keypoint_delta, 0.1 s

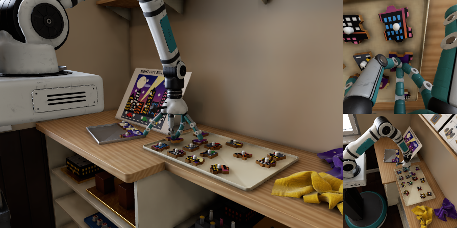R 12 332 1037, 0 100 0, 25 0 97, 7, tips 0 -12 145, 107 -35 134, 7 9 145, -7 10 146, -108 -35 133. Base. Camera 371, 0 23 97, 100 0 0

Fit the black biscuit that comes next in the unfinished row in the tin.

R492480501504500506497500493t500510495i494502505m495494496r505493495l506502505 B500500500
